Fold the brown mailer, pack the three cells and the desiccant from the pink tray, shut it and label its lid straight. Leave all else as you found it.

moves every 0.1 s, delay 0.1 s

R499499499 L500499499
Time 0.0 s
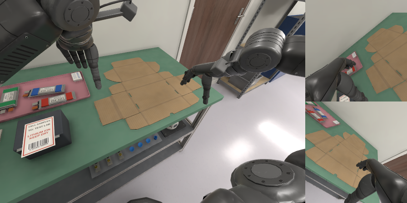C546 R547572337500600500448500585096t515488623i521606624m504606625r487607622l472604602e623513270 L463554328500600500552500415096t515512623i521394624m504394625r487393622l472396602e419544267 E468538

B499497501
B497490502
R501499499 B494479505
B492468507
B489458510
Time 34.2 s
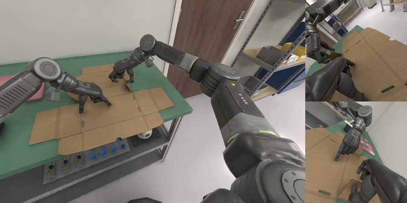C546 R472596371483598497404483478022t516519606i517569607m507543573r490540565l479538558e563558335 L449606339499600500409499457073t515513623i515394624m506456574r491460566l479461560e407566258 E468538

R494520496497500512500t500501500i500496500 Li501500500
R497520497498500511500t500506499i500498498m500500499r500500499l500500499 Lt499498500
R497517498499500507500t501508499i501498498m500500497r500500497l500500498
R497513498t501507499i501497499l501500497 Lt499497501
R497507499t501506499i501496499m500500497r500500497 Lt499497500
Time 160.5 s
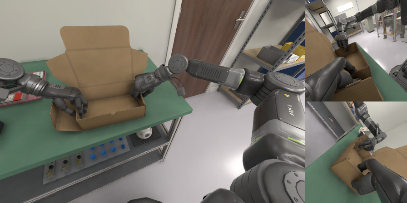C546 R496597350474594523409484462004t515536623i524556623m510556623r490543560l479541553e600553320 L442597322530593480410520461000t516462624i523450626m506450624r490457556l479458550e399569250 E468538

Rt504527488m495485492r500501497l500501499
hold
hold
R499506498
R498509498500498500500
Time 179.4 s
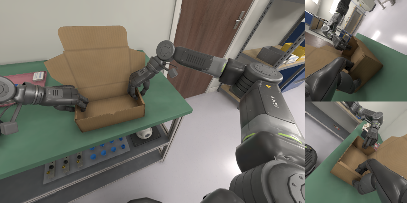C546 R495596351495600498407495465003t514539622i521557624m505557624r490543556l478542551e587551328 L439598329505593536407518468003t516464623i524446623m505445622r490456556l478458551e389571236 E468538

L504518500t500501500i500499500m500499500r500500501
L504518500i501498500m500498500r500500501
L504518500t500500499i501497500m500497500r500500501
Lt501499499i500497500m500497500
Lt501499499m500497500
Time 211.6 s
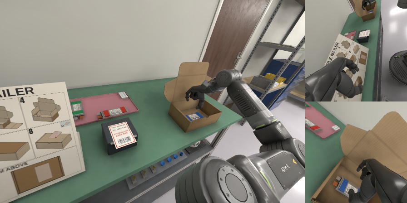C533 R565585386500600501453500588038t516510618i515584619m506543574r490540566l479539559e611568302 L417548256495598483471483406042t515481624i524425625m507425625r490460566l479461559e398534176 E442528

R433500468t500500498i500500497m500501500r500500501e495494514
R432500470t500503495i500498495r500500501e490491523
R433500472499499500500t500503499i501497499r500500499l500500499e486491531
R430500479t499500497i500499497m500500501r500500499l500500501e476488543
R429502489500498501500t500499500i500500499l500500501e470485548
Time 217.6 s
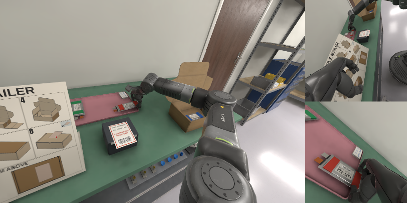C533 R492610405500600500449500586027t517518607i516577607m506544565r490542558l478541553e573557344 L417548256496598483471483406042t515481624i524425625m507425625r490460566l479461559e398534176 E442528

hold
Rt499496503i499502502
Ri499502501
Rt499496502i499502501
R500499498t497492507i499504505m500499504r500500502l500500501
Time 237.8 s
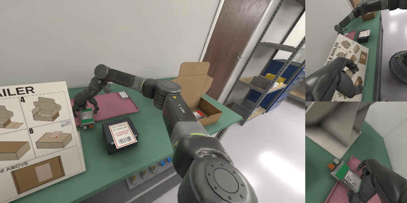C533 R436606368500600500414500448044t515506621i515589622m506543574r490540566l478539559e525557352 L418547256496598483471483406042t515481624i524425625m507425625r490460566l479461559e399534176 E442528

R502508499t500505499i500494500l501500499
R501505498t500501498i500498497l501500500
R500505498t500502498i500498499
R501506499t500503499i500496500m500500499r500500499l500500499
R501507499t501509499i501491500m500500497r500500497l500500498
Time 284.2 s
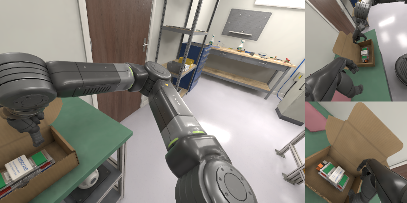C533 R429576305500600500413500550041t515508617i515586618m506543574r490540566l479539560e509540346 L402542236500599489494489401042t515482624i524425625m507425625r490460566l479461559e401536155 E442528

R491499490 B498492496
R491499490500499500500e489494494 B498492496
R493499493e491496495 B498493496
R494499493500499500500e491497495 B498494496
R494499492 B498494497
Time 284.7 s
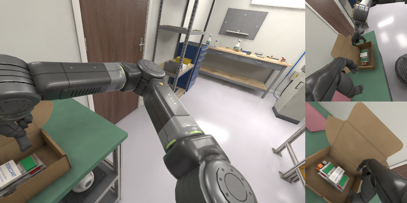C533 R425576301500600500412500548041t515508617i515586618m506543574r490540566l479539560e504539344 L402542236500599489494489401042t515482624i524425625m507425625r490460566l479461559e401536155 E442528

R494499493500499500500 B498494497
R495499494 B498494497
R496499495 B499495497
R496499495 B499496498
R496499495500499501500 B499497498
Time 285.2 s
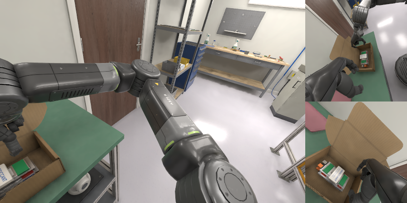C533 R422576298500600500412500547041t515508617i515586618m506543574r490540566l479539560e500539342 L402542236500599489494489401042t515482624i524425625m507425625r490460566l479461559e401536155 E442528

R497499496 B499497498
R498498496 B499497498
R499498497
R499499498 B499498500
hold
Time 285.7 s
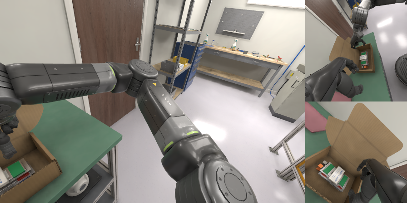C533 R420576297499600500411500546041t515508617i515586618m506543574r490540566l479539560e498539341 L402542236500599489494489401042t515482624i524425625m507425625r490460566l479461559e401536155 E442528

hold
R501499500
hold
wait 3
E513501
E538503
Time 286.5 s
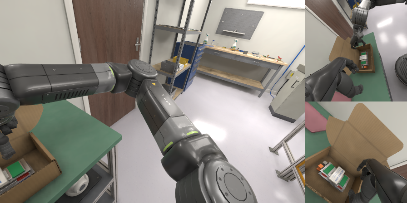C533 R420576296499600500411500546041t515508617i515586618m506543574r490540566l479539560e498539341 L402542236500599490494489401042t515482624i524425625m507425625r490460566l479461559e401536155 E442528

E572506
E606508
E633511
E649512
E653513
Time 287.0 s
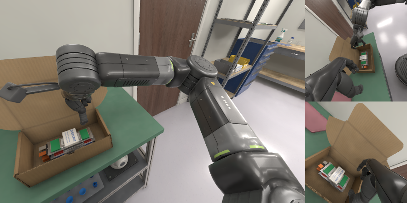C539 R458575326499600500440500580041t515508617i515586618m506543574r490540566l479539560e547537333 L416540279495599491452489413042t515482624i524425625m507425625r490460566l479461559e380535206 E467530

E645512
E625510
E594508
E558505
hold
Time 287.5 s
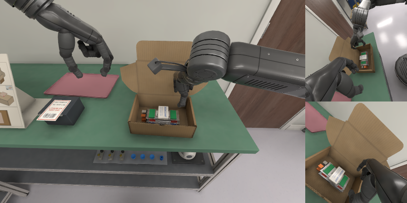C543 R524573334499600500498500600041t515508617i515586618m506543574r490540566l479539560e601536287 L463539321491599495410490458042t515482624i524425625m507425625r490460566l479461559e392533282 E503533

hold
hold
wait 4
Lt500503501i500495501m499498500r500500501
Lt500512502i499488502m499490501r500501514l501502505
Lt500523501i498478501m498479502r498489539l501499526
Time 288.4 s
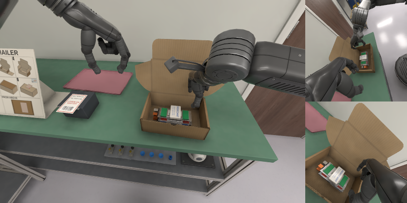C544 R535573331499600500508500600041t515508617i515586618m506543574r490540566l479539560e607536277 L473539324490599496406490467043t515482624i524424625m507425625r490460566l479461559e398533293 E509534

Lt501525498i498478499m498474500r497456553l497476546
Lt501519497m498479499r496439540l492441539
Li499491497r499450516l492438516
Lt500504499r501474501l497464498
Lm500499499r501487498l500488495
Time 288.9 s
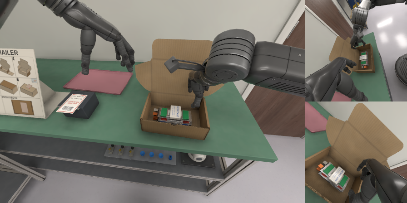C544 R535573331499600500508500600041t515508617i515586618m506543574r490540566l479539560e607536277 L473539324490599496406489467096t515512623i521397625m504395626r487406624l472411609e398533293 E509534

Ll500493496
Rt501498502i500503503m500500504r500500501 Li500496499r500496499l500494497
Rt501492505i502509506m499504521r499499513l501498505
Rt498486506i504515506m498526543r498510539l501500525
Rt498484504i505512504m498552545r496545553l497523545
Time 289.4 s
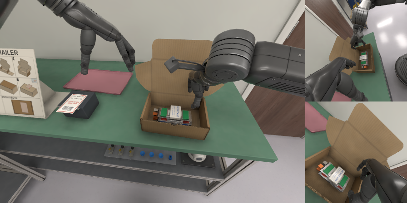C544 R535573331499600500508500600046t516505620i516590622m506543581r490539569l479539561e607536277 L473539324490599496406490467096t515512623i521395625m504394625r487393622l472395602e398533293 E509534

Rt497488501i504509500m499552528r498566540l491558539
Rt502495500m500534508r499548517l492559518
Rt502497499i501503499m500517499r501523500l496542496
Rm500509499r500510498l501513495
Rl501506497
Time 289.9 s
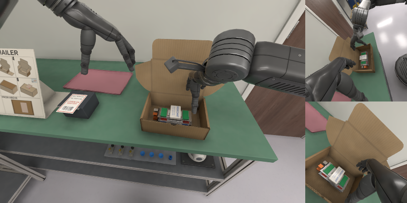C544 R535573331499600500508500600096t515489623i521605624m504601626r487599623l471597606e607536277 L473539324490599496406490467096t515512623i521394624m504394625r488393622l472395602e398533293 E509534

Rl500503498
hold
Rl500502499
hold
hold
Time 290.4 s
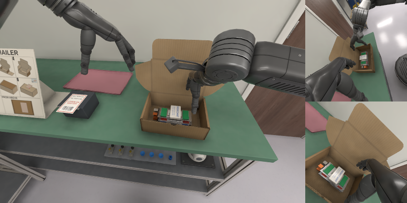C544 R535573331499600500508500600096t515487623i521606624m504606625r487606622l472604602e607536277 L473539324490599496406490467096t515512623i521394624m504394625r488393622l472395602e398533293 E509534

hold
hold
hold
R507498498501499500500t500503501i500497501m500497500r500497500l500498501 L512496503503493497500t500499500i500503501m500502500r500501500l500501501
R514496496502498500500t500507502i500493502r500498500 L525492508507485494500t500494501i500506501m500506500r500507500l500505503
R524494494503497500500i500494501m500495500r500496500l500497502 L542488513511477491500t500491501i500508501r500511500l500508504
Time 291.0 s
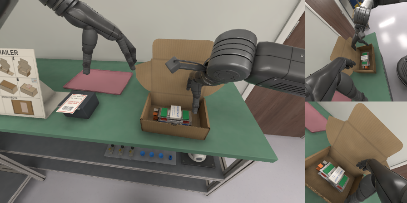C544 R536573331500600501507499600096t515489623i521605624m504605625r487605622l472603603e608536277 L475538325493600498408492462096t515511623i521396625m504395625r488394622l472396603e398533293 E509534

R529493493503497500500t500507501i500493500m500495500r500496500l500496502 L552486516514471489500t500489501i500508500m500507500r500511500l500508504
R533492492503496500500t500506500m500495500r500496500l500494503 L559485518516467487500t500487500i500511500m500510500r500511500l500508504
R532492492503496500500i500495500m500493500r500494500l500493503 L559485518516467487500t500493500i500512500m500513500r500511500l501507503
R532492492503496500500t500504500i500494500r500491500 L559485518517467486500t499491500i500512500m500512500r500511500l501509502e544473512
R531492493503496500500t500505500i500494500m500493500r500494500l500493503 L558485519517467486500t499492500i500511500m500512500r500511500l500512501
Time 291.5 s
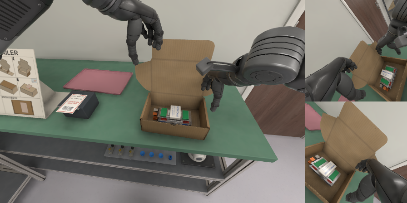C544 R550570329499600506501494600081t515499624i521595625m504596625r487597622l472596606e618538267 L500532335506598521438520424069t515496624i521413625m504411625r488412622l472409609e409525298 E509534

R532492493503496500500t500506500i500494500m500495500r500492500l500494502e523505469 L557486525516468487500t500487500i500512500m500512500r500512500l500512500
R531492492504496500500t500507500i500494500m500493500r500494500l500492502e520504469 L553488531514471488500t500489500i500511500m500512500r500511500l500511500
R529493493504496500500i500494500l500494501e518505470 L541494541510479492500t500490500i500505500m500510500r500505500l500504500
R526493494503496499500t500505500i500494500m500495500r500496500l500495500 L527498546506488495500t500492500i500504500m500505500r500505500l500505500
R519494495502497499500t500504500i500495500m500495500r500495500 L512501543503495498500t500497500m500503500
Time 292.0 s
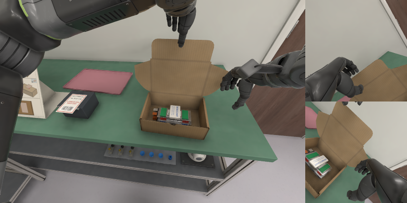C544 R565566326499599512495488599064t515507624i521585625m504587625r487587622l472585609e628540252 L524527351508589544481545413037t515480624i521428625m504428625r488427622l473424609e436515303 E509534

R512495496t500504500m500495500 L504502533t500501500i500501500m500499500
R506497497501499500500t500504500m500495500r500496500 L500501518t501495499i500504499m500503500
Rt500504500i500497500m500499500 L499499507t500498500i500501500m500501500
Rt500501500i500499500m500499500 Lt500494499i500503500
Rt500503500i500498500m500499500 Lt500501500i500499500
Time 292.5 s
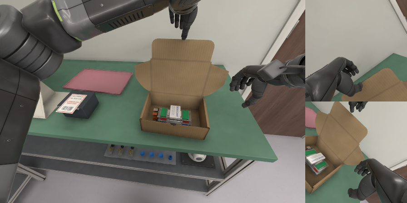C544 R570565325499599514492486599052t515513624i521579625m504581625r488581622l472583609e632542246 L527527362508588546484547413030t515475624i521431625m504430625r488430622l473427609e443518305 E509534

Rt499500500i500501500 Li500499500
Lt500502501
Rt500499500
R499499498 L498498498
hold
hold
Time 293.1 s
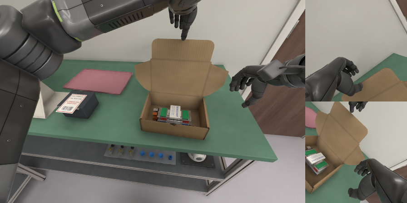C544 R570565324499599514492486599052t515513624i521580625m504580625r488581622l472583609e632542246 L527527362508588546484547413031t515476625i521430625m504430625r488430622l473427609e443518305 E509534

hold
L499499499
hold
L499499500
L499500502
L499506503
L499515500e497505502
L498521498t500495500i500505500m500505500r500505500l500505500e495507503
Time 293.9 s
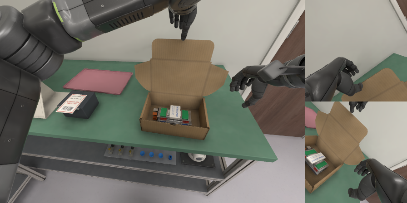C544 R570565324499599514492486599052t515513624i521580625m504580625r488581622l472583609e632542246 L527527363508588546484547413031t515476625i521430625m504430625r488430622l473427609e443518305 E509534

L498520496500500499500
L499515497t500494500i500509500m500509500r500506500l500509500
L499510497t500495500i500505500m500505500r500506500l500505500
L499504499t500495500i500505500m500505500r500506500l500505500
Lt500495500i500505500m500505500r500506500l500505500
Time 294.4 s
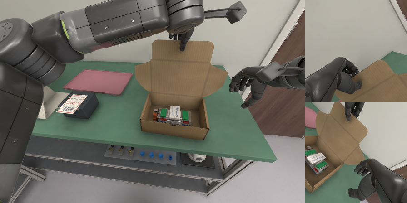C544 R570566325499599514492486599052t515513624i521580625m504580625r488581622l472583609e632542246 L527537363509588546484547413017t515470625i521438625m504438625r488437622l472436609e442522307 E509534

Lt500495500i500505500m500505500r500506500l500505500
Lt500495500i500505500m500505500r500506500l500505500
Lt500500499i500506500m500505500r500506500l501500500
Li500506500m500505500r500505499
L498499496502500500500t500491497i500503498m500501499r500502499l501502499
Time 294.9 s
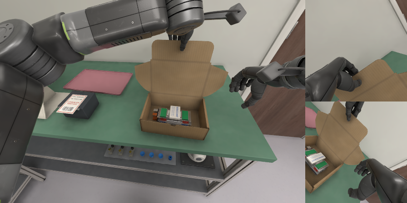C544 R570566325499599514492486599052t515513624i521580625m504580625r488581622l472583609e632542246 L527537363509588546484547413006t515466625i521445626m504445625r487446622l472440610e441522307 E509534

L497499490507500499500t502476492i499509495m500503497r500503499
L496500484511500498500t504464485i499514492m501505496r501503499
L495501481511500497500t504464483i499515493m501507496r501506498
L495503480511500497500r501507497l500503499
L495506479511499498500t504468484m500508496e494502500
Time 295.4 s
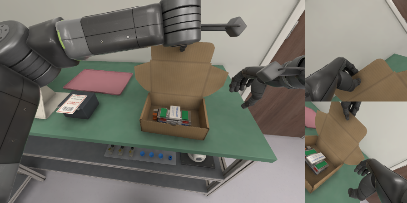C544 R570566325499599514492486599052t515513624i521580625m504580625r488581622l472583609e632542246 L526538358510583555485556419000t515462624i522448624m505447624r487446622l473440609e438523307 E509534

L495511479511499498500e495501500
L496516481511499498500r501508496
L496520484510499498500
L497526487510499498500i497516492r502509496l501503499
L497528490506499499500t502486494i498509496m500505497r501505498l501501500
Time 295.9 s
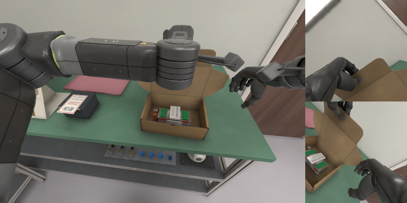C543 R570566325499599514492486599052t515513624i521580625m504580625r488581622l472583609e632543246 L525540350513571569487570430000t515459623i523447625m504447624r487446622l473440609e436524308 E509534

R499499501 L497529491501500500500t500502501i501501500m500501500r500501500l500499500
L497525491495500501500t501503501i503500500m501500500r500499500l499497501
L497523491490500501500t500502500i501499500m500499500r500498500l499496500e501506502
L498522493486499502500t500500499i500499499m500499499r500497500l500496500
L499523497482499503500t500499499i500500499m500501499r500497500l500496500
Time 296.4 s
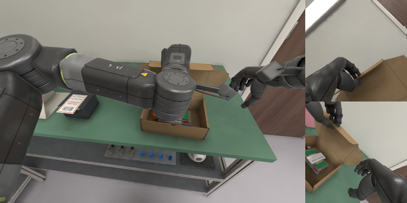C544 R570566325499599514492486599052t515513624i521580625m504580625r488581622l472583609e632542246 L524549345514567573488574434006t516464625i523444626m504443625r487445623l473440609e437528309 E509534

L500522502481500504500t500502498i500494499m500496499r500490500l500492500
L500521506481500504500t500503498i499491499m500495499r501487499l500491500
R500498503501503503500 L500516507484500503500t500504498i499491499m500494499r501492499l500495500
R502494507502509509500 L500510506488500502500t500504500i498494499m500496500r501497499
R503492511503514514500t500502500i500499500r500497500l500497500 L499503500t500501501i497498499e500497499
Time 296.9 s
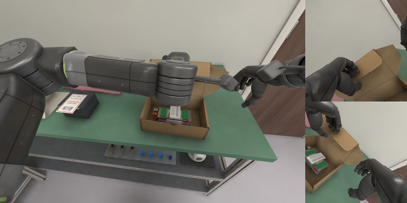C544 R570565325498599514493486599052t515513624i521580625m504580625r488581622l472583609e632542246 L524559344509585551485552416027t515473623i523430625m504433625r487432622l473429609e437530309 E509534

R504491513503516516500t500510499i500495500m500497500 L497494494i497500499
R504491514503516517500t500503500i500499500m500499500 L496479491i497501500
R504492513503516517500t501510499i500494500m500496500 L497463494i499502500
R504492513504516516500t500499500i500499500m500498500r500498500l500498500 L484460502497498495500i501503501m500500501
R504492513504516516500t500503500i500498500 L460473509492494487500m500500501e459500492
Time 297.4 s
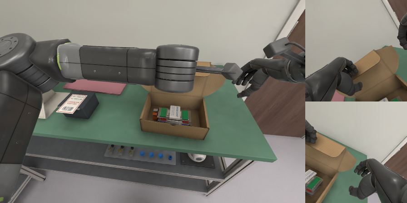C544 R571562332477595522522483596043t515519624i521577625m504578625r488579622l472580609e632544245 L523553342509588547484548413029t515474624i519429624m504432624r488432622l473430609e436527308 E509534

R503492513503516516500t499496501i500501500m500499500 L436488515489490479500t500504500i501498501m500496501r500496500l500496500e436515488
R502492513503516516500 L426494517488489476500m500495500
R503491513503516516500t500499500i500499500m500499500r500496500l500496500 L428497519487488474500m500495500
R504492512504516516500t501509499i500496500m500498500 L432503522486487472500m500498500
R504493512504515516500t500503500i500498500r500498500 L442511527487486471500m500501500e449532474
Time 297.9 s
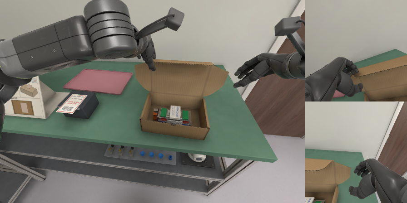C544 R573558339460585535550488586042t515518625i521575625m504576625r488576622l472578609e633546246 L498546348531588535511533406035t515478624i521429625m504427625r488428622l473426609e409533301 E509534

R503494512503514515500t500506499i500497500m500498500r500499500e498500504 L453520531488486470500e459531476
R503494510502512513500t501515496i500491498m500494499 L466522529490487474500
R502495507502510509500t500498500i500499500m500498500 L477519523492490479500
R502497503502506506500 L487512514495493487500
R501498501501503503500 L494505507
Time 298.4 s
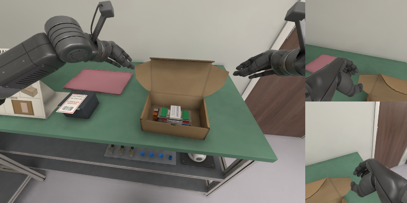C544 R575555345451573548569499572022t516532622i521567624m504571625r488573622l472575609e632546248 L478553361561573529539504408035t515478624i521429625m504428625r488428622l473426609e392547291 E509534

hold
hold
hold
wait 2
L501499498
R500499498 L502499498
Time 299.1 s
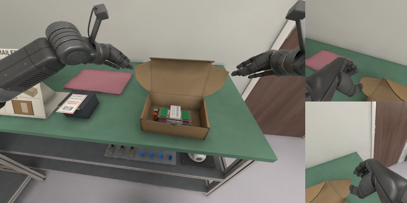C544 R575555345450571550571500570034t515522624i521571625m504572625r488573622l472575609e632546248 L477555363564571530542500409035t515478624i521429625m504428625r488428622l473426609e391549291 E509534

hold
hold
hold
R494507504 L506506502
R488515510t500502500i500498500m500497500r500496500l501497500 L512514505t500497500i500503500m500503500r500503500l500503500
R484520513t500504500i500496500m500495500r500494500l501495500 L517520508t500496500i500502500m500501500r500505500l500505500
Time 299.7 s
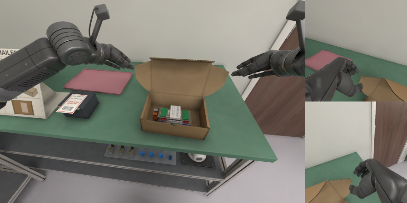C544 R575555345450571550571500570034t515522624i521571625m504572625r488573622l472575609e631547249 L477555363564571530542500409035t515478624i521429625m504428625r488428622l473426609e391549291 E509534

R486518513t500507500i500493500m500493500r500492500l500492500 L516518508t501487498i500506499m500504499r500506500l500506500
R490512509t500511500i500490500m500493500l500490500 L512512504t500497500i500504500m500505500r500503500
R495507504t500506499i500497500m500498500r500495500l500495500 L508507501t500497500i500504500r500505500l500505500
R497502501t500499500i500499500m500499500l500499500 Lt499499501i500503501m500504501r500505500l500505500
Rt500502500i500496500m500495500r500494500l500496500 Li500504500m500505500r500505500
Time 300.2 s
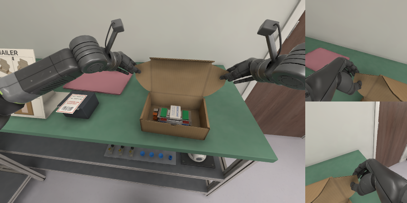C544 R569563351450571550571500570017t515531624i521563625m504564625r488565622l472565609e628549254 L484563366564571530542500409022t515470624i521434625m504433625r488434622l473432609e396552295 E509534

Rt500502501m500495500r500494500 Lt500497500i500505500m500506500r500505500l500504500
Ri500495500m500495500r500494500l500495500 Lt500495500i500506500m500506500r500505500l500504500
Rt500504500i500495500m500495500r500494500l500495500 Li500505500m500506500r500505500l500504500
R500499498t500505500i500495500m500495500r500494500l500495500 L500499499t500496500i500506500m500506499r500505500l500504500
Rt500505500i500495500m500497500l500495500 Lt500495500i500506500m500501499r500505500l500504500
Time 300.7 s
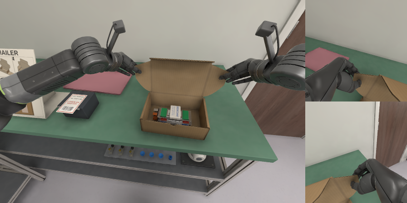C544 R568563351450571550571500570009t515534625i521558626m504558626r488556622l472559609e628550255 L485563366564571530542500409009t515465624i521442626m504441626r488443622l473440609e396552295 E509534

Rt500503499i500496500m500498499r500498499l501495500 L500499498t501500500i500506500r500505500l500504500
R499499496500501500500t501516494i499493497m500495497r500496498 L499499495500499500500t501492497i500504498m500504498r500502499l500506500
R497499492500503500500t503528487i499487493m500491495r501495498 L499498491500498500500t502480492i500509495m500508497r501504498
R495498487500505500500t504534483i499485492m500490495r501495498 L500498486500496500500t504468484i499514492m501510496r501505498
R493497484500506500500t504531484r501494498 L501497483500495500500t504468484i499514493m501510496r501505498
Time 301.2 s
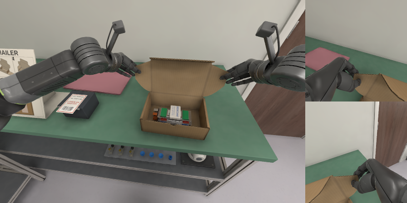C544 R568563350451571551572500569001t515538624i521551624m504556625r487552622l473552609e629550254 L485563365564571530543500410001t515462624i521449624m504443625r487446622l473447609e396552295 E509534

R489497483500506500500m501489495r501494497l500499500 L504496480500493499500r501506497e502495502
R485496482501507501500t504530485i497485493m501488495e495493508 L507496478500493499500t504471485m500510495r501508496e506493504
R480497484501507501500 L513496477500493499500i497514493m500511495
R477497486501507501500i497483492 L517497479500493500500i496516492r501506497l500501500
R475498490500507501500i498481490r501499500 L520497482500493500500i495518492r500502499
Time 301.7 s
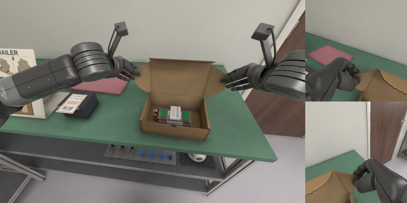C544 R565563343457571556579499561000t516541623i522552625m504555625r487550620l473551609e627547256 L485563358560571537552500414000t516459623i524448625m504445624r488448621l473448609e397550296 E509534

R474498493500507501500i498479489m501492496r500502502 L522498484500493500500t502471485i494519491m501506498r500499501
R474498496500507500500 L523498487500493499500
R475499499500506500500i499477489m501495497r499506503 L523498489500494500500
R477499502500505500500t499529485i498481491m500497499r500499500 L522498492500496500500i497519491m500502499r500501500
R479500503500503501500 L521499494500497500500
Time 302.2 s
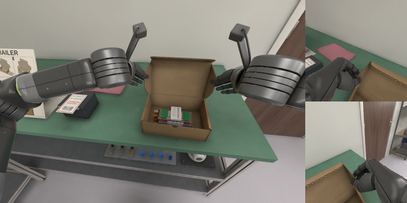C544 R555562340466571562587499549000t520540624i521555626m504549623r488549621l473551609e619545268 L494562351554571546564500423000t519460623i523444626m505450623r488451620l473449609e409548303 E509534

R482500503500500501500 L518500496t497471485i497522490e516496507
R485500502t498523489i498482493m500496498 Lt497479490i498519493
Rt498507498i499492498m500498499r500501500 Lt498493498i500508498m500502499
Rt499498500i500498499m501499499r500502500 Lt500501500i502501500m501501500r500499500l500499500
Rt499498500i500498499m501500499r500503500l500502500 Lt499502500i502501500m500500499r500498500l500498500
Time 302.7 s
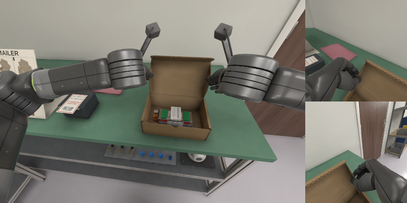C544 R551562341471571564591499542000t523542623i522561627m504552625r488547620l473551609e613544274 L497562351550571550569502428000t521458623i520440627m504446624r488452620l473449609e415546306 E509534

Rt498498499i500498498m500501499r500503500l500503500 Lt499502499i501501499m500499499r500497500l500497500
R498501500i500498499m500503500r500504501l500504500 L504501500t498501499i501501499m500498500r500496500l500497500
Rt497496500i500500499m500507501r500508501l500506500 Lt497504500i501498499m500493501r500492501l500494500
Rt494492500i500501498m500509501r500508500l500511500 Lt495507500i500498498m500492501r500491501l500492500
Rt492491501m500508501r500509500 Lt493508501m500493501r500490501l500492500
